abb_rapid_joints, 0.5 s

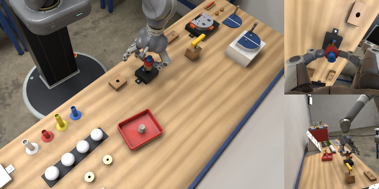R joints -39 25 -22 110 -3 55 156, 529 177 87, 0 0 -100, -94 -34 0, 35, tips 0 -30 158, 30 95 176, 0 28 160, -30 95 176. Torso joints 680. Camera 904 -278 809, -33 40 -86, 66 75 9
MoveAbsJ [-38.9,24.6,-21.6,110.4,-2.6,54.9,156.3], vmax, fine, tool0;
g_MoveTo 34.6;
Set_thumb [0.0,-30.3,157.6];
Set_index [30.3,94.9,176.2];
Set_middle [0.0,27.6,159.5];
Set_ring [-30.3,94.8,176.1];
Set_torso [680.5];

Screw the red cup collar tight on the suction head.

MoveAbsJ [-34.2,23.9,-16.0,110.3,-5.8,54.7,133.3], vmax, fine, tool0;
g_MoveTo 43.6;
Set_thumb [0.0,-35.7,157.5];
Set_index [30.3,94.6,176.3];
Set_middle [0.0,32.5,159.6];
